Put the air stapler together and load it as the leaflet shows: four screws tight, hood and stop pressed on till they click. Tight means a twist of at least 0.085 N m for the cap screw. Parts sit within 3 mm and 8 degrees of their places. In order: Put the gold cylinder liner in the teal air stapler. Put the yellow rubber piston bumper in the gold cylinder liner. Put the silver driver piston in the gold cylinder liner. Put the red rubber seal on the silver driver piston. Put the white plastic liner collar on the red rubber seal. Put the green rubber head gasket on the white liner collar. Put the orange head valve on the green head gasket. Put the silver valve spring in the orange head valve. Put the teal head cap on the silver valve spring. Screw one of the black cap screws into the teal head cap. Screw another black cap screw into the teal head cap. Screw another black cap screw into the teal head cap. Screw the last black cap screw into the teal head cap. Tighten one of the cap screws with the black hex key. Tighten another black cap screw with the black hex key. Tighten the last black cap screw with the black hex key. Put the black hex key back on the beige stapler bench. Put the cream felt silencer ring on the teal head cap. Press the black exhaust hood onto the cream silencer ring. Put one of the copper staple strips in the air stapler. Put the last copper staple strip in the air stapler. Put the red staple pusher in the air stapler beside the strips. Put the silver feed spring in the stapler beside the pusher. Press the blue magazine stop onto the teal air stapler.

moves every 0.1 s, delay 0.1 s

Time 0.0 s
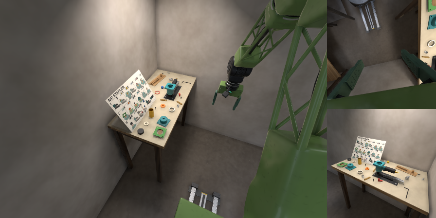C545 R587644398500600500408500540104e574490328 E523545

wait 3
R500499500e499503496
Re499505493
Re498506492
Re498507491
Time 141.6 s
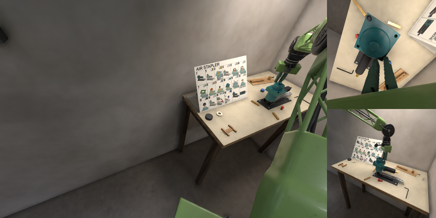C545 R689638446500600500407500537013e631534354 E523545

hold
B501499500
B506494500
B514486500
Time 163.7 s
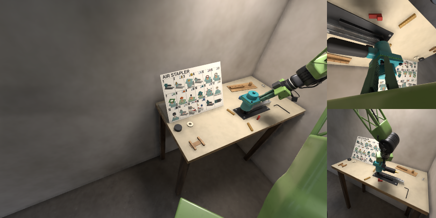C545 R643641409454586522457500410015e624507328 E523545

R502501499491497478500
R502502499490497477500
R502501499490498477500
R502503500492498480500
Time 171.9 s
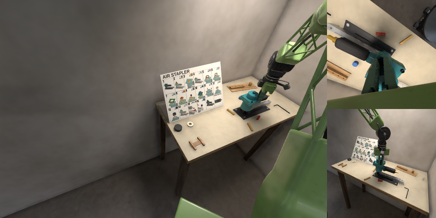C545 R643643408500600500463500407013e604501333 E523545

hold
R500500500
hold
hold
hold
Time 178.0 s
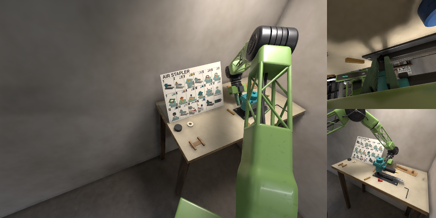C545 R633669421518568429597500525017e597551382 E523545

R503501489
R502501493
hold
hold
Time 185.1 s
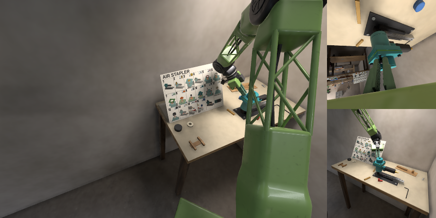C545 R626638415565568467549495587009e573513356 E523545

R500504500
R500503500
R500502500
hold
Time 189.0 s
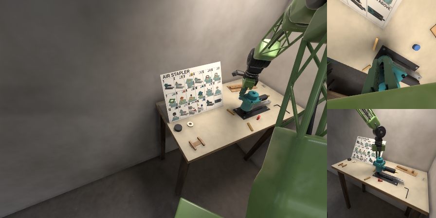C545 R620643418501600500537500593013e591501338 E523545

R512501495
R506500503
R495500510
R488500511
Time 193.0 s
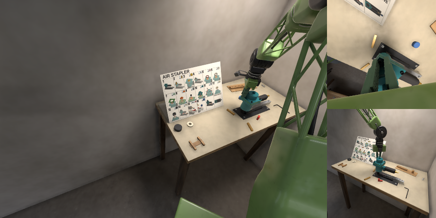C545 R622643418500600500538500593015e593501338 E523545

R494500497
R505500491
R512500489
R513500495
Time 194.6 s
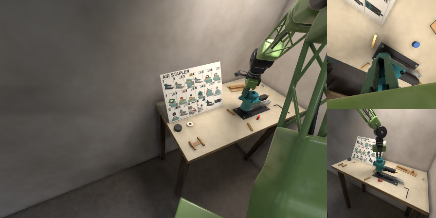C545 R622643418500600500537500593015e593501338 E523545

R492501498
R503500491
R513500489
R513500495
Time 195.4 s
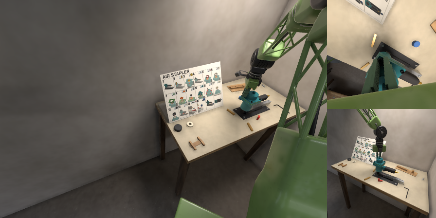C545 R623643417500600500537500593013e594501338 E523545

hold
R500500500
hold
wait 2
R500495500
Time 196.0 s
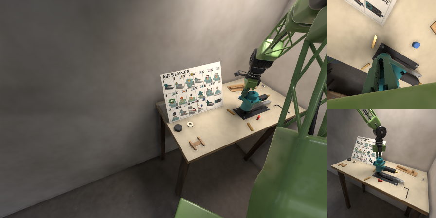C545 R622643417500600500537500593013e593501338 E523545

R500489500
R501479500500499501500
R505473501501496502500
R513472502501488504500
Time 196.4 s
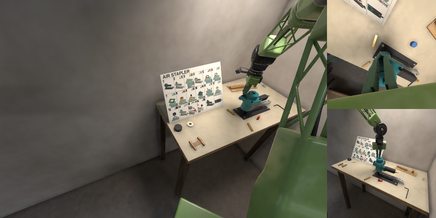C545 R623637417500600500536500593013e592499335 E523545

R521477503501481506509
R528486504501476508500
R531494504501473509500
R534503504500471510500
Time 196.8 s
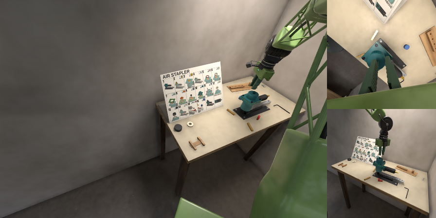C545 R632628419490600500507500600022e598498332 E523545

R535510503499469511500
R536514502497469511500
R536516502496469510500
R537517501495468509500
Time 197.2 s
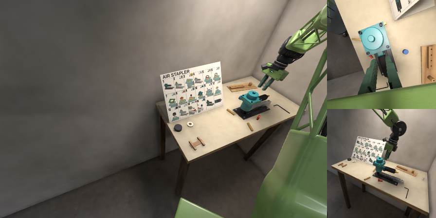C545 R647632420476597490463500593022e612509339 E523545

R537517500494468508500
R538517500493469508500
R539517500492469507500
R540518500491469506500
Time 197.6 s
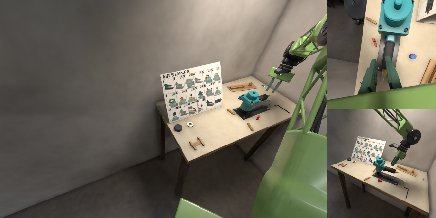C545 R664639420474592470425500566022e625525350 E523545

R541520500490468505500
R542524499490468504500
R543529500490468502500
R544533501489468500500
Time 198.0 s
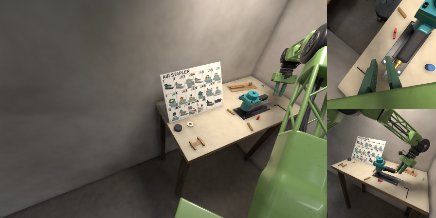C545 R681648419486584448403499525022e634545361 E523545

R545535502489468499500
R544535503490469498500
R542532503490471497500
R532525504492477497500
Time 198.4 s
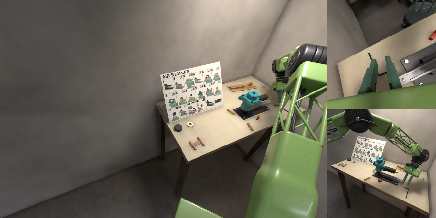C545 R700663420512576436402499480022e638563371 E523545

R521516503495485497500
R510506502498492498500
hold
R501501501
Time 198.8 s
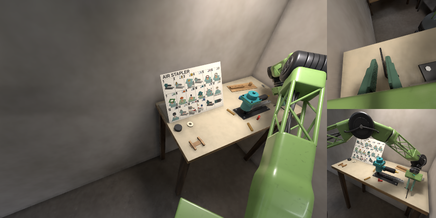C545 R708668421526571434407499462022e638571374 E523545

hold
hold
hold
R499504500500499500491
R500509500
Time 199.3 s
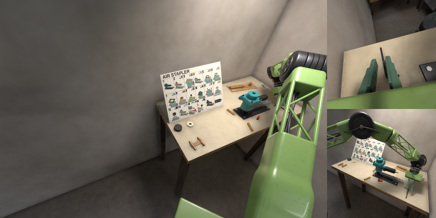C545 R708669421527571434408500462022e638571374 E523545

R500513500500500500500
R500515500
R500511500
R500506500
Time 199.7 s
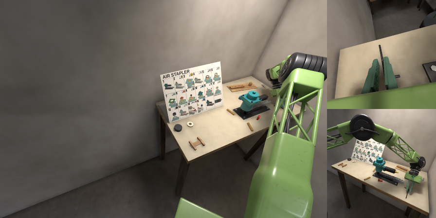C545 R708673421527571435408500462013e639574375 E523545

R500503500
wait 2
R500503500500500500494
R500503500500500500494
R500503500501500500494
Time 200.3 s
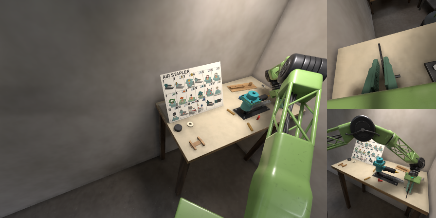C545 R708674421527570434408500462013e639574376 E523545

R500502500501500500493
hold
hold
hold
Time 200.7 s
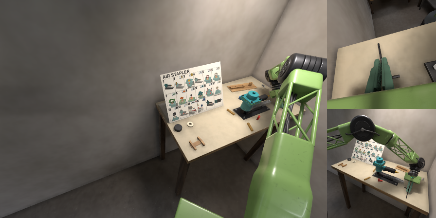C545 R708675421527571435408500462005e639574376 E523545

hold
R500496500
R498489500501500501500
R490477500506499503500
R481468500512498505500
R472465501517498507500
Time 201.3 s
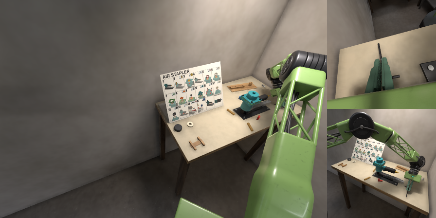C545 R706670421526573437408500461005e637568373 E523545

R468469502519498509500
R465470502521497510500
R462470502523497512500
R459469503524497513500
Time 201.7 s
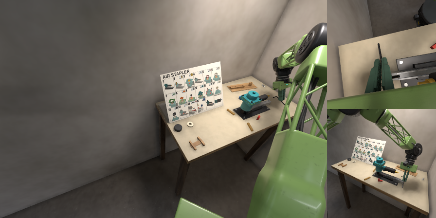C545 R693657422519590460410501457005e630542361 E523545

R456469504526497514500
R452467504527496515500
R454468503526496515500
R459474503524497514500
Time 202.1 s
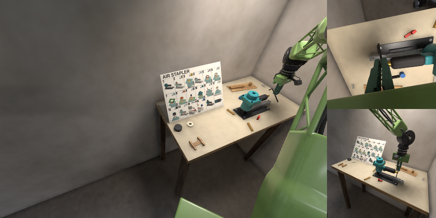C545 R674643423503600496412501453005e622517344 E523545

R462477502522497514500
R463479502520497513500
R465482502519497512500
R467484502518497512500
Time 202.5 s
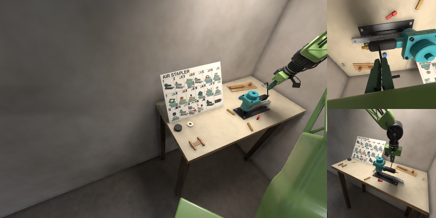C545 R657633424484595528414500449005e617504330 E523545

R467485501518497512500
R467486502519497512500
R468487501518497512500
R478492501513498509500
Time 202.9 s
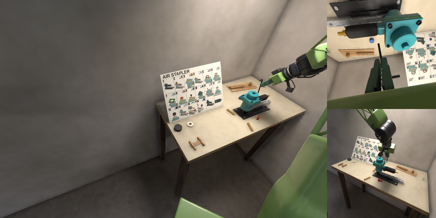C545 R643627425468581550416501446005e615498322 E523545

R489498501507499505500
R496500501
hold
hold
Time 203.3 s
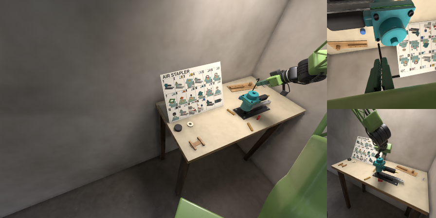C545 R637625425461571559417500444005e615497321 E523545

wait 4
R500500499
hold
R500500499
hold
hold
hold
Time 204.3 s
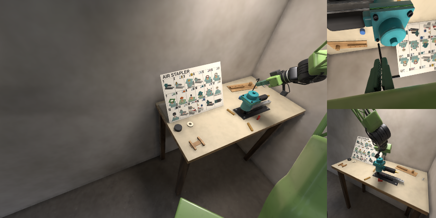C545 R637625425461571559417500444005e615497321 E523545

R501500499
hold
R500500500
hold
hold
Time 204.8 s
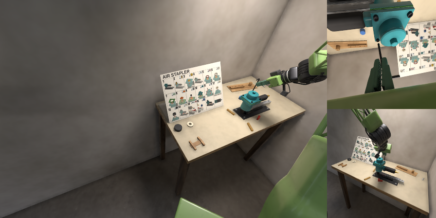C545 R637625424461571559417500444005e615497321 E523545

hold
R500504500
R500507500
R500507500
R500505500
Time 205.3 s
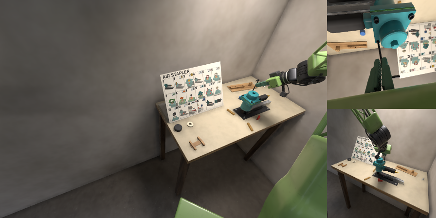C545 R637627424461571559417500444005e616498322 E523545

R500504500
R500503500
R500503500
hold
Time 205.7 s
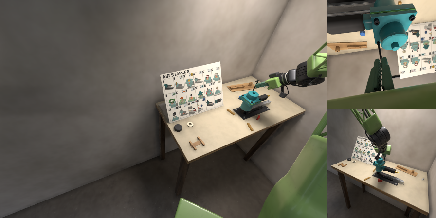C545 R637627424461570559417500444005e616499322 E523545

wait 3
R500500500
R500497500
R500493500
R500492500
R500495500
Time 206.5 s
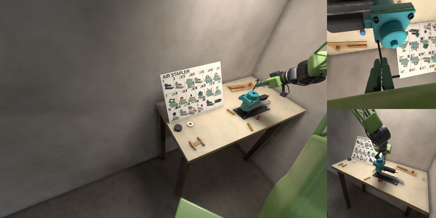C545 R637625424461571559417500444005e615498321 E523545

hold
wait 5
R500500501
hold
hold
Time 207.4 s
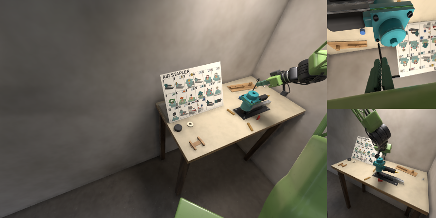C545 R637625425461571559417500444005e615497321 E523545

R500500499
hold
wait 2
R500500501
hold
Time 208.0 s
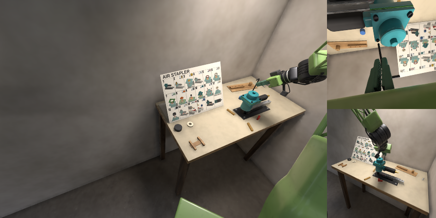C545 R637625424461571559417500444005e615497321 E523545

hold
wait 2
R500503500
R500506500
R500507500
